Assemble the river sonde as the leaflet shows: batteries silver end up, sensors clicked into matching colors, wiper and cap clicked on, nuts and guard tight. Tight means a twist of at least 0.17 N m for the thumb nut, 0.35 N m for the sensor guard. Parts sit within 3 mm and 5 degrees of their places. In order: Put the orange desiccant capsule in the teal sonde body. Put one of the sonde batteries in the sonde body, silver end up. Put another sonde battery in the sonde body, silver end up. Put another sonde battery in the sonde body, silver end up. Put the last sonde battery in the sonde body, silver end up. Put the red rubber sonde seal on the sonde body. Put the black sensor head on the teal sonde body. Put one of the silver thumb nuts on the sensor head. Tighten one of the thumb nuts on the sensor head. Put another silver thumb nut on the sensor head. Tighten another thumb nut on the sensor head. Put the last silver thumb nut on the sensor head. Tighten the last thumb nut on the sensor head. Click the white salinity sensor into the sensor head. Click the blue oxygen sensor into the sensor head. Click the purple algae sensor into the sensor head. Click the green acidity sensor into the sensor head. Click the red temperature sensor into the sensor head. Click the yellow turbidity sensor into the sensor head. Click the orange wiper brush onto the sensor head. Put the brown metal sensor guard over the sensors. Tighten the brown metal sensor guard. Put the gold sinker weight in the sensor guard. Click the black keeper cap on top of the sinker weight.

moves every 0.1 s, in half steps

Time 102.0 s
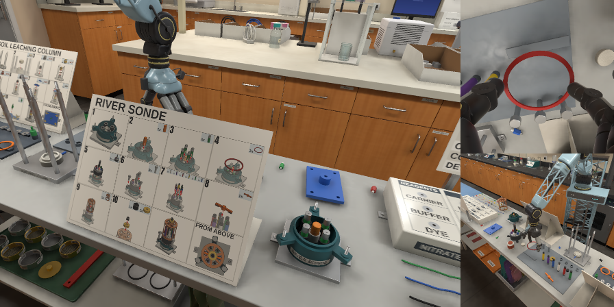C530 R455586449500600497581498441088t500442676i530605671m500553678r470606670e408436384

R527444487496498498500
R544448482494496498500
R555456477494494500500
R562458476494494500500
R564460472494494500500
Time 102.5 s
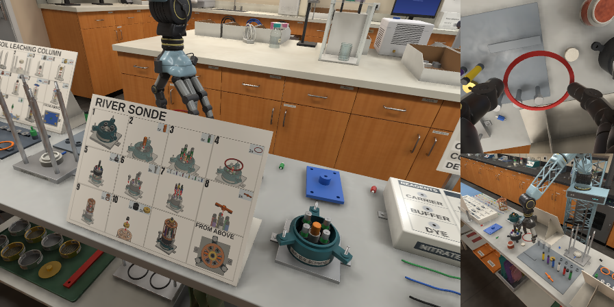C530 R468573444501600493583495445088t500442676i530605671m500553678r470606670e412429379

R562462470494494500500
R567466469494494498500
R569470470496496498500
R571474469496496498500
R572478467496494498500
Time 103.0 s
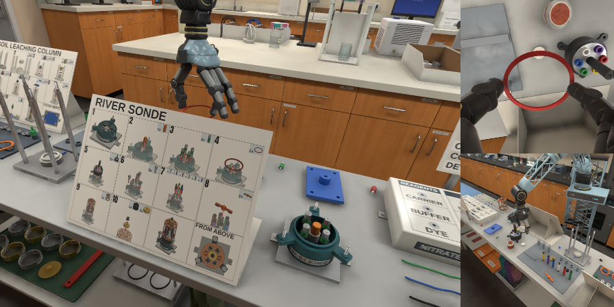C530 R485565436503599489586492449088t500442676i530605671m500553678r470606670e419426376

R576484464498494499500
R578488463
R581492462500496500500
R579494461500494500500
R577496461
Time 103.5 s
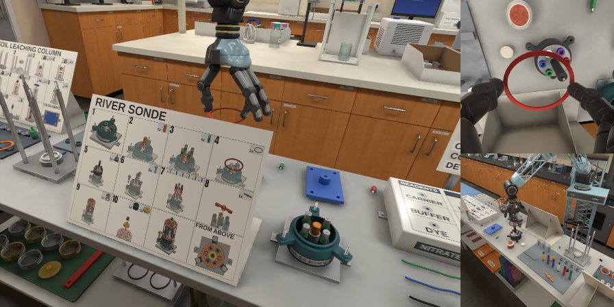C530 R504563427503599489588492453088t500442676i530605671m500553678r470606670e431426372

R575496460500496500500
R575498460500496500500
R574500457501494498500
R571502454
R569504449498496499500
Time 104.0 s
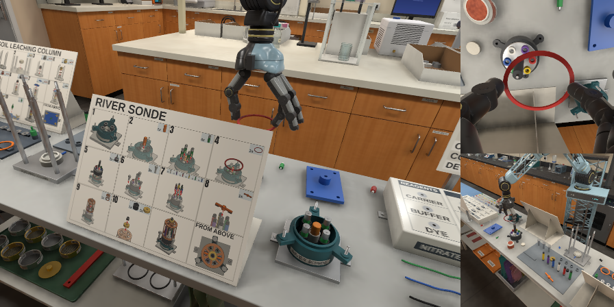C530 R525562415504599489590492457088t500442676i530605671m500553678r470606670e443427369

R570504447498496499500
R568508446500496500500
R566508445501496498500
R565508443501496498500
R565508443500496500500
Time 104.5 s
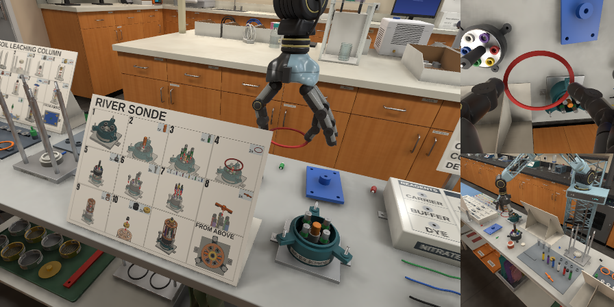C530 R541564402505599489591491460088t500442676i530605671m500553678r470606670e455429364

R565510443500496500500
R565510443
R559512440500498500500
R550514436500496500500
R537518433
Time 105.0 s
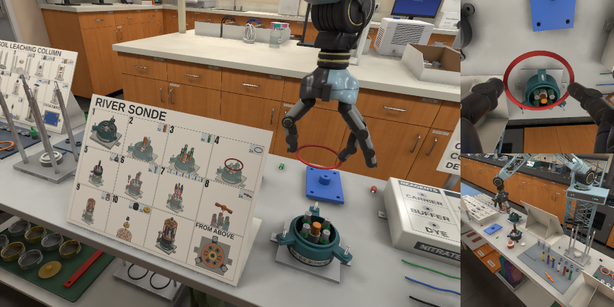C530 R558568384504599489593492464088t500442676i530605671m500553678r470606670e466431358

R521518429501498498500
R503520430
R490524431
R480526433
R477526436
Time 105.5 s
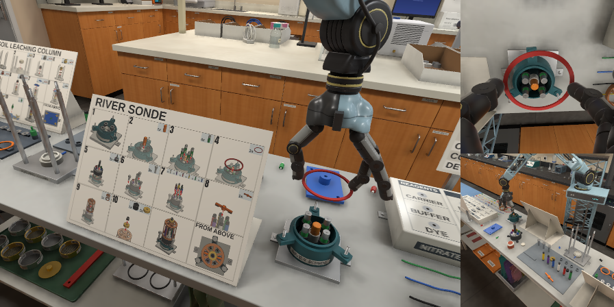C530 R557574366505599490593492464088t500442676i530605671m500553678r470606670e470428351

R475526440
R477532445
R484540461
R490546476
R496546490
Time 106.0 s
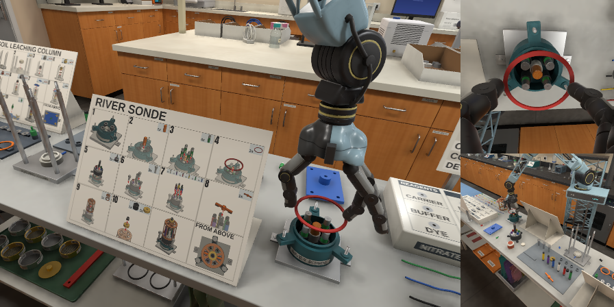C530 R553584356505599489593491464088t500442676i530605671m500553678r470606670e473428348

R497544497
R500534500
R500526500
hold
R500502500
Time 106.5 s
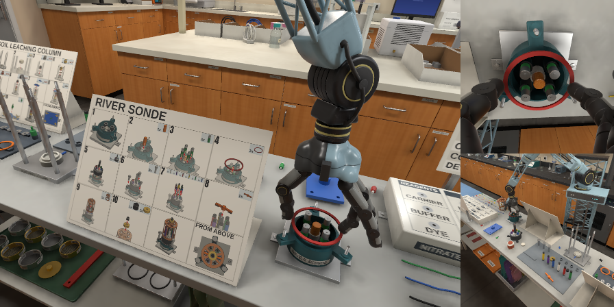C530 R553591355505599489593492464088t500442676i530605671m500553678r470606670e477433350

hold
hold
R500502500
R500504500
R500506500
R500508500
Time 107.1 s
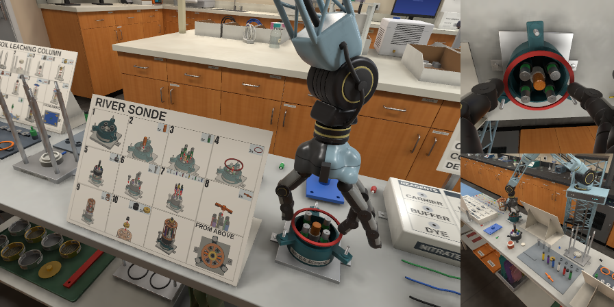C530 R553592355505599489593491464088t500442676i530605671m500553678r470606670e477433350

R500508500
R500508500
R500508500
R500508500
R500506500
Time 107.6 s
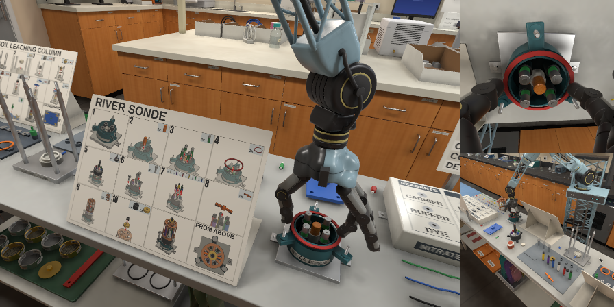C530 R553594356505599489593491464088t500442676i530605671m500553678r470606670e478435351

R500506500
R500506500
R500508500
R500506500
hold
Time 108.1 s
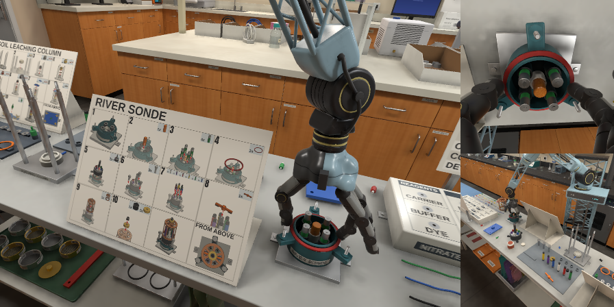C530 R553596356505599489593491464088t500442676i530605671m500553678r470606670e479436351

R500500500
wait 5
Rt500503500m500495500r500499501
Rt500501500m500498500
Rt500499500m500501500r500500499
Rr500500499
Rt500499500m500501500
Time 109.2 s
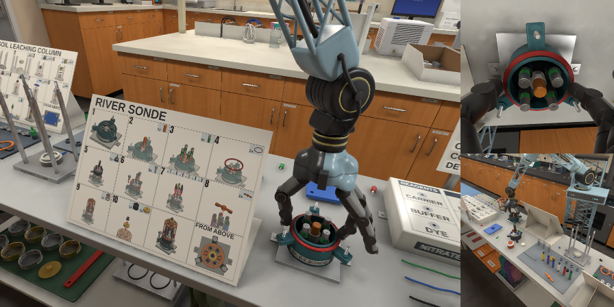C530 R553596356505599489593491464089t500441676i530605671m500553678r470605670e478436351

Rt500499500m500502500r500501500
Rt500497500m500504500
Rt500493500i500505497m500509500r500505497
Rt500490500i500512492m500511500r500511493
Rt500490500i500513491m500511500r500514491
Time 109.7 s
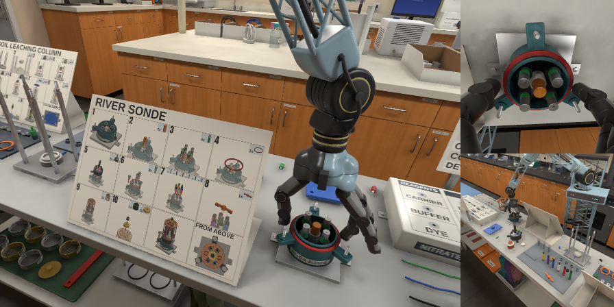C530 R553596356505599489593491464104t500435676i530610668m500562678r470611667e479436351

Rt500494500i500512492r500512492
Rt500498500i500508494m500503500r500507494
Ri500505496
Rr500504497
R498498499i500502498
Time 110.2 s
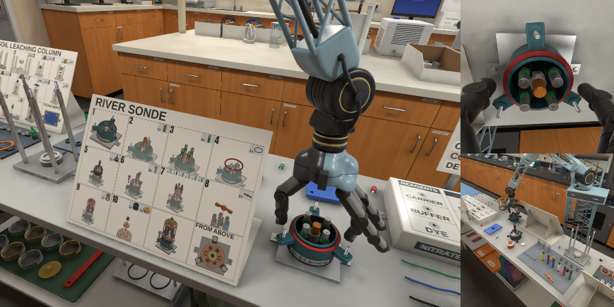C530 R553596356505599489593491464115t500430676i530623658m500568678r470621661e479436351

R498490499r500503497
R500480500
R500468500504498502500
R501460498505498504500
R502456496508500506500
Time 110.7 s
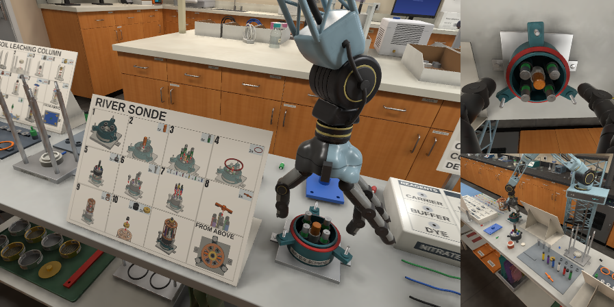C530 R553591356505599491593492465115t500430676i530624657m500568678r470624657e477432348

R502458501512500507500
R501466498512500507500
R501474498509500504500
R501488498
hold
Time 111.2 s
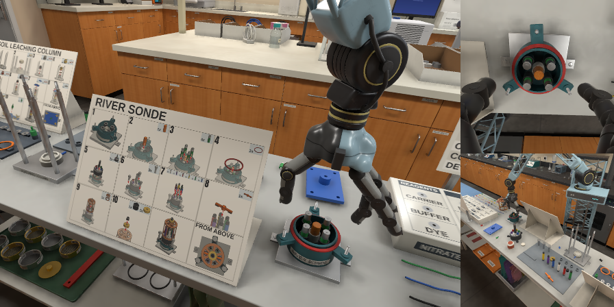C530 R553582355500600499594499465115t500430676i530625657m500568678r470624657e478425339

R500500500
hold
R499496502t500501500m500499500
R503482508t500505500m500495500
R510464517502496501500t500508500m500492500
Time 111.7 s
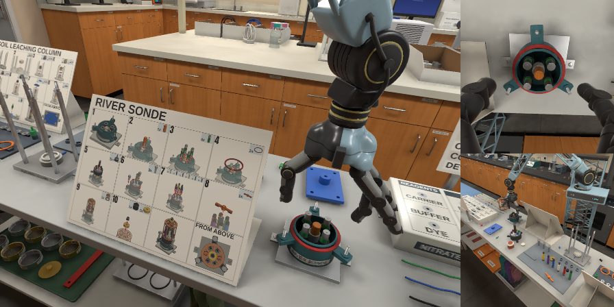C530 R553582356500600499593500464114t500430676i530625657m500568678r470624657e478425339

R514442528500492500500t500510500m500490500
R519428538500488500500t500509500m500489500
R519426549500480500500m500489500
R518434555499472502500t500505499m500488500
R514454556499466502500t500506499m500488500
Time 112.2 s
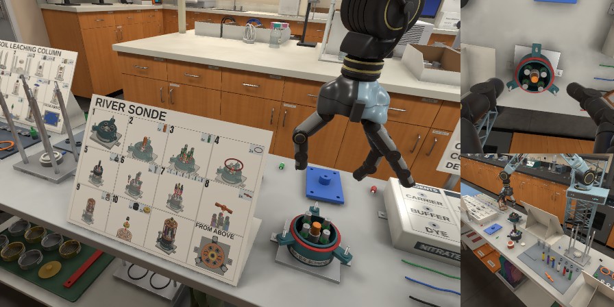C530 R558565365500600500597500476087t500441676i530625657m500552678r470624657e473420339

R509472556500462500500t500507500m500488500
R506484552500460500500t500508500m500489500
R505488550500462500500t500510500m500489500
R503492549500462500500t500511500m500489500
R502492546500462500500t500512500m500495500
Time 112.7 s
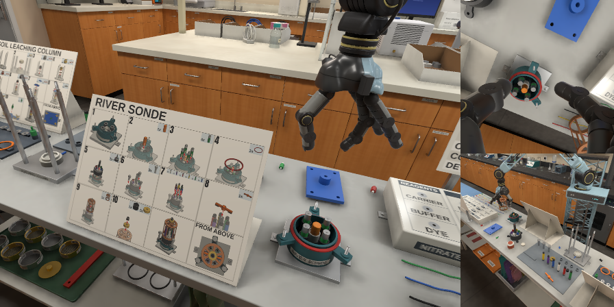C530 R560559380500600499599500514056t500454676i530625657m500533678r470624657e474422340

R499492545502460501500t500512500m500496500
R496494540502460501500t500512500
R494496536500460500500t500501499i500499501m500494499r500499501
R490496535500462500500t500501500i500501500m500499500r500501500
R485496535500462500500t500503500
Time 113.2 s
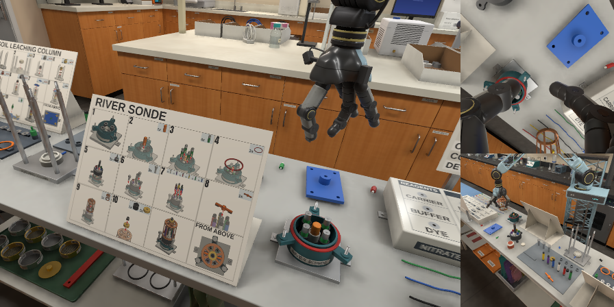C530 R559557391500600499587501548039t500464676i530625657m500527678r470625657e476424341

R485496531500462500500t500502500i500499501m500499500r500499500
R481498529500462500500t500504499i500496504m500495498r500496503
R480498528502462501500t500502500i500500499m500501500r500501499
R478498526502460501500t500501500i500501499m500499500
R478498526500460500500t500503500i500498502m500497500r500503498
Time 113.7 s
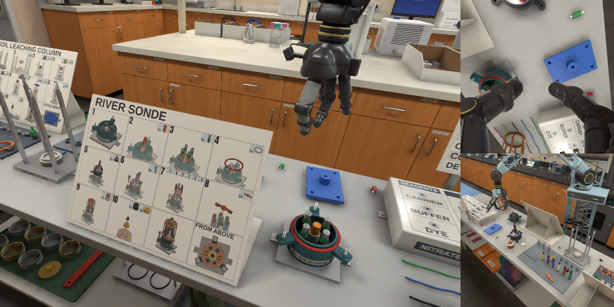C530 R554557399500600500565500576035t500468675i530623658m500526677r470620661e476424341

R477500525500462500500t500501501i500502499m500502501r500504496
R475500524500462500500
R474498520500462500500
R474498520500460500500i500502498
R474500520500460500500
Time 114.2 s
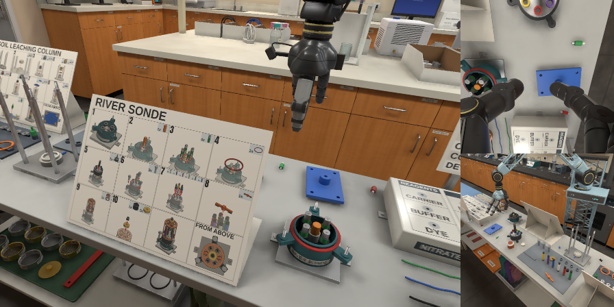C530 R548557405500600499534501594036t500469676i530623659m500528678r470624657e475423341

R474500520500462500500
R473500519500462500500i500503497
R473500519500462500500
R473502517502462501500
R474502515502462501500
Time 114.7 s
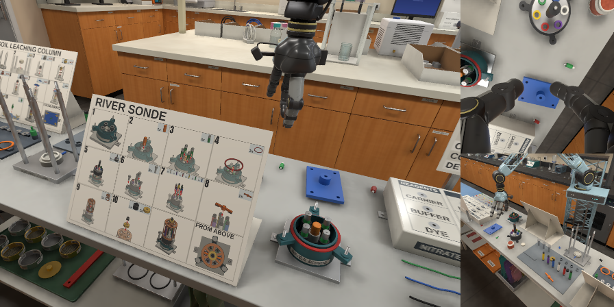C530 R541557410501600499502501600036t500469676i530623659m500528678r470624657e475422340

R472502514500460500500
R472502514500460500500
R470504514499462502500
R474506511499462502500
R472508510500460500500
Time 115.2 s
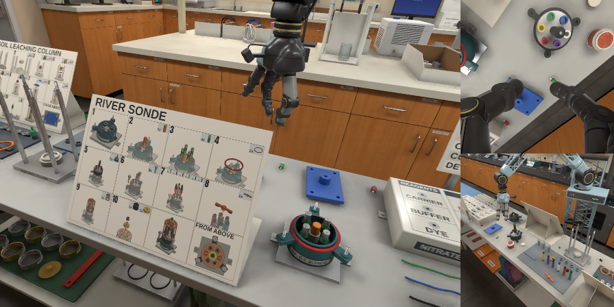C530 R534558413500600500467500594036t500469676i530623659m500528678r470624657e475422339

R473508508500460500500
R473506508500462500500
R474508506500462500500
R472510506500462500500
R471510503500462500500
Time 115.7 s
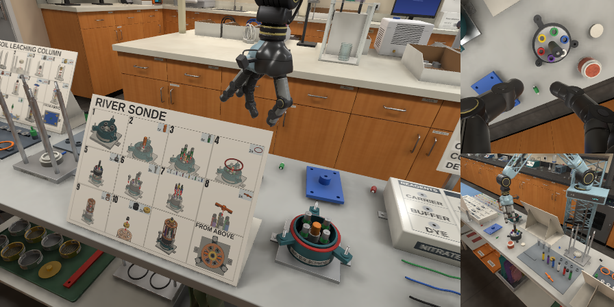C530 R527560415500600500435501576036t500469676i530623659m500528678r470624657e475421338

R471512503500462500500
R471512503500460500500
R471512503500460500500
R471516501499462502500
R472526499499462502500
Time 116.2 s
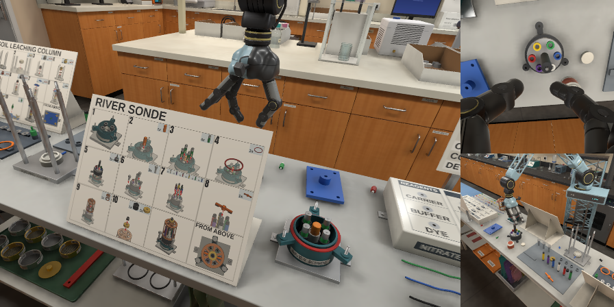C530 R518564416501600499411501545036t500469676i530623659m500528678r470624657e476421337

R474538500502464501500
R480548500502474501500
R489550500500486500500
R497552501
R497550501
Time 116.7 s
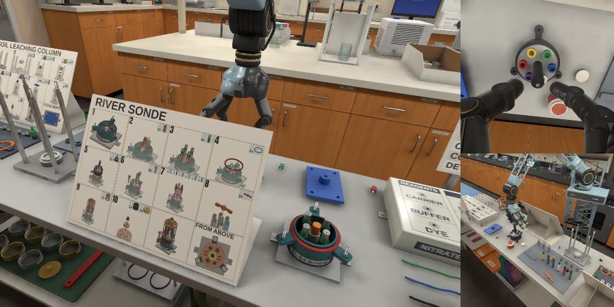C530 R514576416500600499404500527036t500469676i530623659m500528678r470624657e480427340

R500540500
R501530498
R501516498
hold
hold
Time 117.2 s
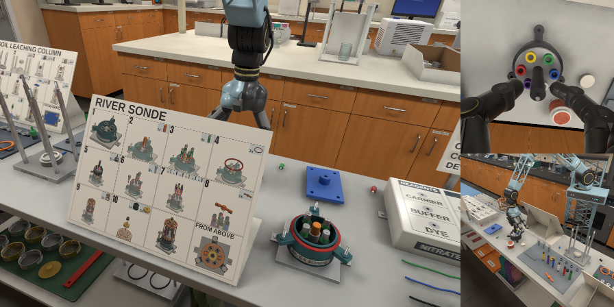C530 R514582416500600500404500527036t500469676i530623659m500528678r470624657e481431342

hold
Rt500504500i500502498m500496500
Rt500506500m500495500
Rt500506500m500495500
Rt500506500m500495500
Rt500506500m500495500
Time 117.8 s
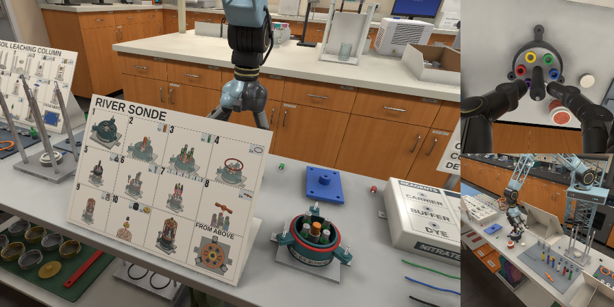C530 R514582416500600500404500527024t500475676i530622660m500522678r470624657e481431342

Rt500506500m500495500
Rt500506500m500494500
Rt500504498m500495498
Rt500512495i500500499m500481492r500495504
Rt500521490i500497503m500468484r500493506
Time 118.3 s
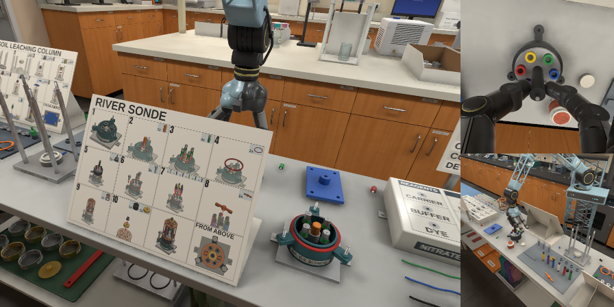C530 R514583416500600500404500527015t500480676i530619662m500519678r470622659e481431342

Rt500524488i500494505m500464480r500492506
Ri500493505m500464481r500492506
Rt500524489i500493505m500464481r500492506
Ri500494504r500492505
Ri500493504r500492505
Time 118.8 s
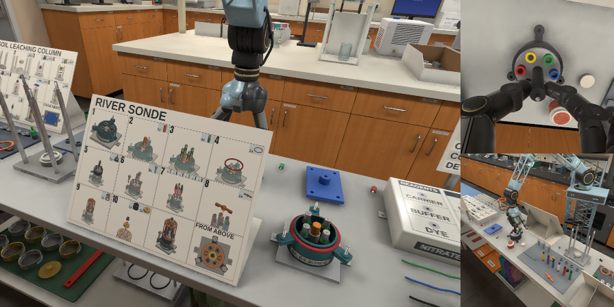C530 R514583416500600500404500527014t500481675i530610669m500518678r470609668e482431342

Ri500493504r500492505
Ri500493504r500492505
R499496502i500493504r500492504
Ri500494503r500491504
hold
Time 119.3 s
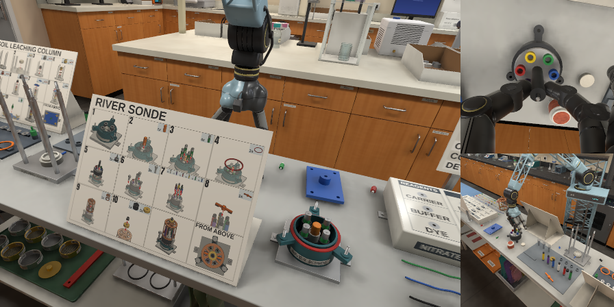C530 R514582416500600500404500527014t500481675i530599675m500518678r470597675e481431342

Ri500497501
Ri500497501
R500496500
R501490498
R501482498
R500472500
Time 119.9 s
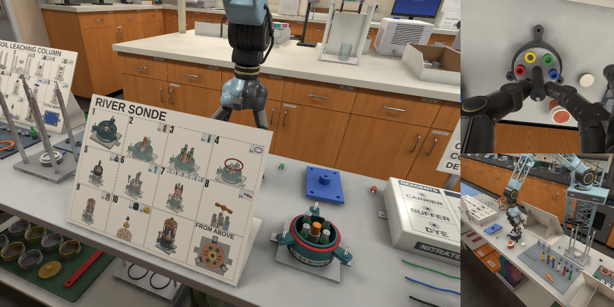C530 R514582416500600500404500527014t500481675i530596676m500518678r470595676e481430341

R499464502
R500466500
R501476498
R500488500
hold
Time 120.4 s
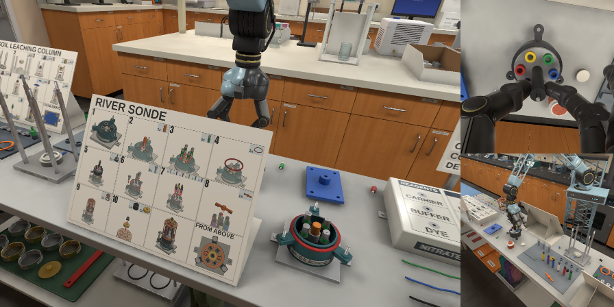C530 R514575416500600500404500527014t500481675i530596676m500518678r470595676e479426339

hold
hold
hold
hold
R498498499
hold
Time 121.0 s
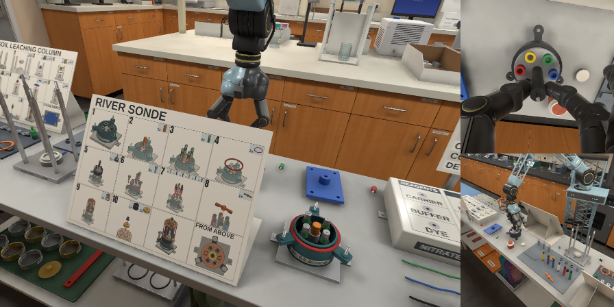C530 R514575416500600500404500527014t500481675i530596676m500518678r470595676e479426339

hold
hold
R503486499500504500500
R507470499500508500500
R511454500500514500500
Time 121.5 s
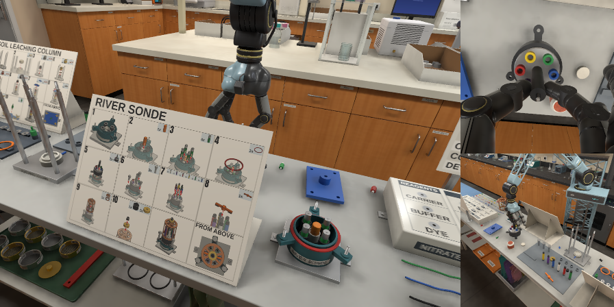C530 R515571416500600500405500531014t500481675i530596676m500518678r470595676e479425339

R513446499500518500500
R518450499502526501500
R523456497502532501500
R526466496499534502500e499492491
R526474496499534502500
